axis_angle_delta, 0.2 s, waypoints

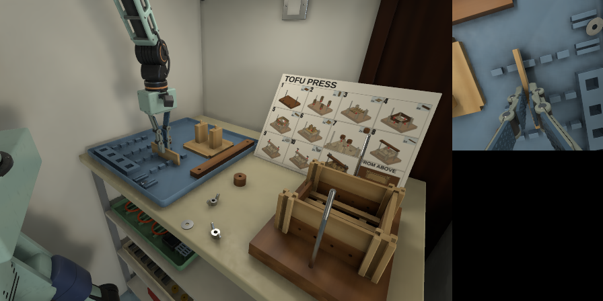R 384 284 56, 0 0 -100, -93 -37 0, 7. Base. Camera 232 -384 382, 45 77 -46, 87 -49 2

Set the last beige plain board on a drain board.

position: 0.1 0.0 2.3; gripper: 0.0
base: 0.0 0.0 0.0
